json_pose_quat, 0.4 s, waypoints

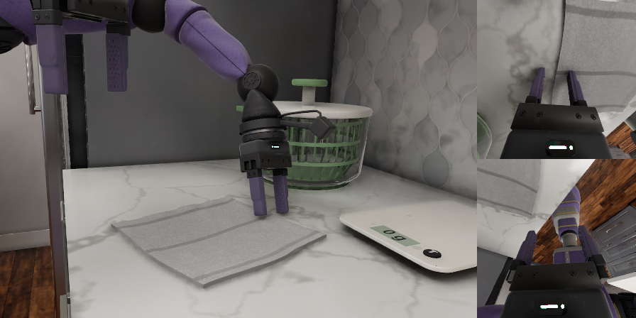R 324 48 193, 0 0 -100, 0 -100 0, 68. L 430 289 17, 23 -24 -94, -44 -89 12, 36. Camera 583 -249 202, -35 91 -21, 93 36 3
{"right": {"position": [0.324, 0.048, 0.193], "rotation": [0.001, 1.000, 0.000, -0.001], "gripper": 0.068}, "left": {"position": [0.430, 0.289, 0.017], "rotation": [0.094, 0.961, -0.217, 0.143], "gripper": 0.036}}

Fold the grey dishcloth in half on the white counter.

{"right": {"rotation": [0.000, 1.000, 0.000, 0.000]}, "left": {"position": [0.431, 0.289, 0.016], "rotation": [0.097, 0.962, -0.216, 0.139], "gripper": 0.000}}
